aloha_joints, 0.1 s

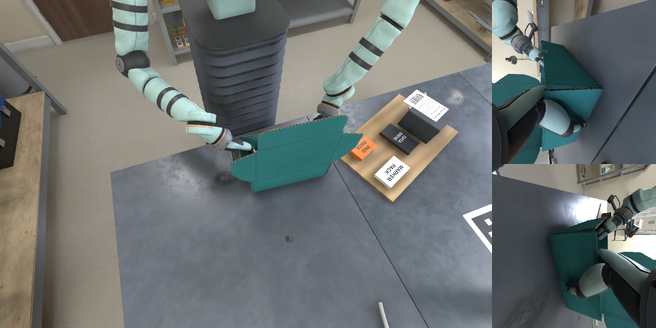R joints 16 25 -29 89 64 -51 -71, 469 -124 789, 59 -2 -81, -2 100 -4, 5, tips 10 32 104, 17 50 104, 4 49 104. L joints 72 38 -122 86 126 28 -98, 477 106 781, 60 2 -80, -4 100 -1, 6, tips 13 -28 104, 15 -45 105, 3 -49 103. Torso joints 327. Base. Camera 811 -233 1483, -45 14 -88, 33 94 -2
[1.257, 0.655, -2.132, 1.508, 2.191, 0.495, -1.704, 0.08, 0.013, -0.028, 0.104, 0.015, -0.045, 0.105, 0.003, -0.049, 0.103, 0.272, 0.432, -0.506, 1.551, 1.123, -0.895, -1.234, 0.06, 0.010, 0.032, 0.104, 0.017, 0.050, 0.104, 0.004, 0.049, 0.104, 0.327, 0.000, 0.000, 0.000]

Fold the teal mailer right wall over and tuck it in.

[1.269, 0.662, -2.142, 1.531, 2.198, 0.527, -1.731, 0.09, 0.013, -0.027, 0.104, 0.014, -0.046, 0.105, 0.003, -0.051, 0.103, 0.268, 0.440, -0.506, 1.568, 1.123, -0.895, -1.235, 0.08, 0.010, 0.031, 0.104, 0.017, 0.051, 0.104, 0.004, 0.050, 0.104, 0.327, 0.000, 0.000, 0.000]
